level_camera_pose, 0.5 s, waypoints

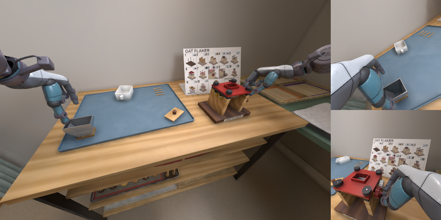R 435 279 513, -52 85 -13, -30 -4 95, 7, tips 22 39 153, 24 78 154, 9 56 79. L -353 250 323, 0 100 0, 30 0 -95, 64, tips 22 -1 153, 21 -115 155, 8 -54 93. Camera 400, 0 62 78, 100 0 0
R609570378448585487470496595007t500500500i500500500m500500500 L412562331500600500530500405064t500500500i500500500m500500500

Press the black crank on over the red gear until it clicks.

R608570378448585487470496595000t502514496i502487496 L412563331500600500530500405064
